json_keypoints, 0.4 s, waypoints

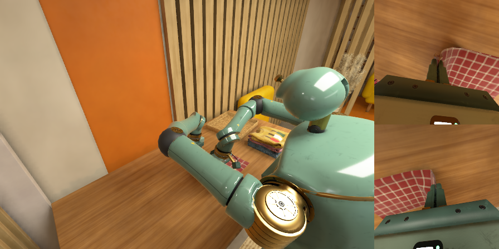R 406 72 880, 15 20 -97, -6 98 20, 2. L 554 72 881, 0 21 -98, 3 -98 -21, 3. Base. Camera 38 510 1477, 67 -55 -50, -66 -74 -6
{"right": {"points": [387.0, 47.2, 996.5, 406.2, 60.8, 878.3, 404.8, 82.6, 882.7]}, "left": {"points": [554.7, 47.1, 998.8, 554.6, 60.6, 879.0, 553.9, 83.3, 883.8]}, "base": [0.0, 0.0, 0.000]}

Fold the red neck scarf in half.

{"right": {"points": [386.9, 44.6, 996.6, 406.2, 59.8, 878.7, 404.9, 79.4, 882.7]}, "left": {"points": [554.6, 44.3, 998.9, 554.6, 57.3, 878.9, 553.8, 81.9, 884.2]}, "base": [2.7, -69.8, 0.000]}
